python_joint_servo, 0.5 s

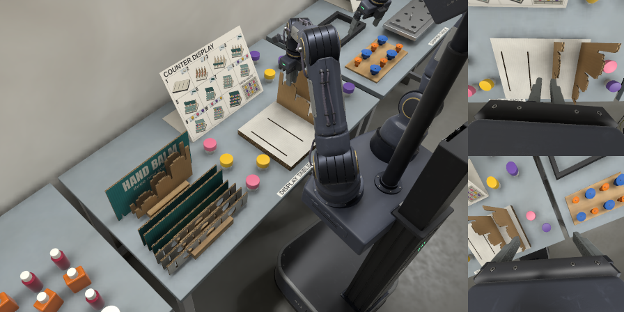R joints -2 3 -7 95 -21 69 6, 434 -338 328, 20 -3 -98, -15 -99 0, 110. L joints -39 44 -11 83 -11 65 40, 472 -19 206, 0 0 -100, 7 -100 0, 17. Torso joints 582. Base. Camera -310 854 1183, 50 -38 -78, -61 -79 0
right.servo_j([-0.027, 0.061, -0.124, 1.653, -0.367, 1.202, 0.110])
right.gripper.move(0.110)
left.servo_j([-0.682, 0.762, -0.194, 1.445, -0.184, 1.130, 0.695])
left.gripper.move(0.017)
torso.move(0.582)
base.move(0.000, 0.000, 0.000)

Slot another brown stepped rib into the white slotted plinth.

left.servo_j([-0.469, 0.520, -0.169, 1.690, -0.290, 1.064, 0.206])
left.gripper.move(0.014)
